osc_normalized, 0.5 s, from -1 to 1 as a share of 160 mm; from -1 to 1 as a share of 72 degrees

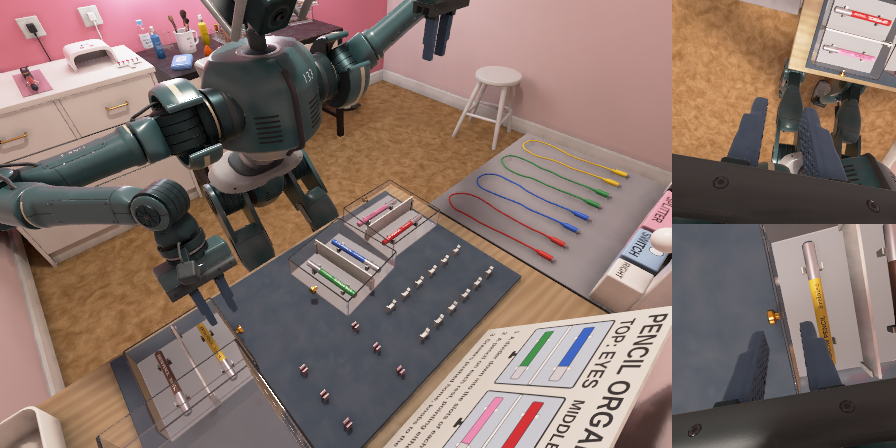R 381 -349 84, 35 0 -94, 1 -100 0, 28. L 323 235 355, 0 0 -100, 0 -100 0, 28. Base. Camera 761 -393 599, -56 45 -70, 65 76 -3

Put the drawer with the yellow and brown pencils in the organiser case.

[-0.021, 0.001, -0.238, 0.000, 0.000, 0.000, 0.49, 0.000, 0.000, 0.000, 0.000, 0.000, 0.000, 0.48, 0.000, 0.000, 0.000]
